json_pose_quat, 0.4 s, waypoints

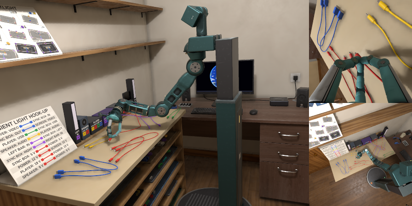R 514 348 875, -8 60 -80, 10 -79 -60, 1, tips 0 -8 153, 8 4 149, -8 4 149. Base. Camera -419 1508 1426, 45 -86 -25, -89 -45 -9
{"arm": {"position": [0.514, 0.348, 0.875], "rotation": [0.317, -0.946, -0.060, 0.020], "gripper": 0.001, "thumb": [0.000, -0.008, 0.153], "index": [0.008, 0.004, 0.149], "middle": [-0.008, 0.004, 0.149]}, "base": [0.000, 0.000, 0.000]}

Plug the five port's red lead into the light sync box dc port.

{"arm": {"position": [0.529, 0.313, 0.894], "rotation": [0.345, -0.938, 0.025, -0.017], "gripper": 0.000, "thumb": [0.000, -0.002, 0.151], "index": [-0.006, -0.004, 0.139], "middle": [0.007, -0.003, 0.138]}}
